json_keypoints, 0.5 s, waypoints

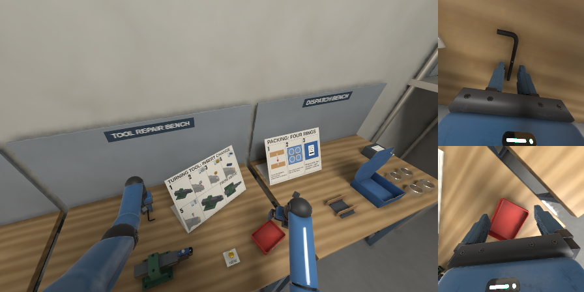R 524 -263 113, 30 0 -95, -27 -96 -8, 94. L 605 423 12, 0 0 -100, -43 90 0, 30. Base. Camera 116 4 860, 79 4 -62, 5 -100 0
{"right": {"points": [487.2, -263.4, 227.7, 538.8, -208.7, 118.2, 508.4, -318.2, 108.6]}, "left": {"points": [605.1, 423.1, 132.0, 594.5, 445.6, 12.0, 615.9, 400.7, 12.0]}, "base": [0.0, 0.0, 0.000]}

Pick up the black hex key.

{"right": {"points": [487.4, -263.2, 227.6, 533.6, -227.8, 116.4, 513.9, -298.8, 110.2]}, "left": {"points": [605.4, 423.2, 131.6, 601.1, 432.2, 11.6, 609.7, 414.1, 11.6]}, "base": [0.1, 0.0, 0.000]}
